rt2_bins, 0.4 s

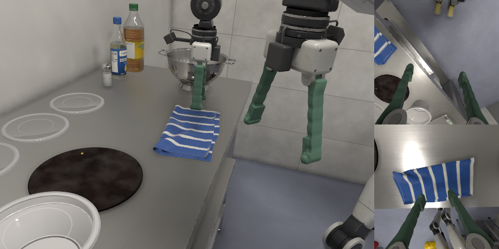R 523 -395 97, 0 1 -100, -60 -80 -1, 63. L 585 -28 184, 0 0 -100, 0 100 0, 124. Camera 949 301 421, -44 -78 -45, -88 46 7

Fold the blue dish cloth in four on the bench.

0 128 127 115 128 128 129 181 128 128 128 128 128 128 0
